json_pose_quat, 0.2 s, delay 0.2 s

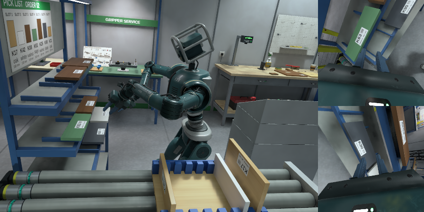R 481 -182 941, 78 14 -60, 62 -14 77, 30. L 513 188 1082, 63 -20 -75, -77 -28 -57, 30. Base. Camera 396 1340 1580, -13 -92 -37, -99 10 8
{"right": {"position": [0.481, -0.182, 0.941], "rotation": [0.240, 0.655, 0.611, 0.374], "gripper": 0.030}, "left": {"position": [0.513, 0.188, 1.082], "rotation": [0.129, -0.729, 0.588, -0.327], "gripper": 0.030}, "base": [0.000, 0.000, 0.000]}

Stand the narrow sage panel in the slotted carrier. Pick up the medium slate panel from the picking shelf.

{"right": {"position": [0.482, -0.163, 0.857], "rotation": [0.227, 0.591, 0.659, 0.405]}, "left": {"position": [0.537, 0.172, 1.054], "rotation": [0.197, -0.624, 0.648, -0.389]}}
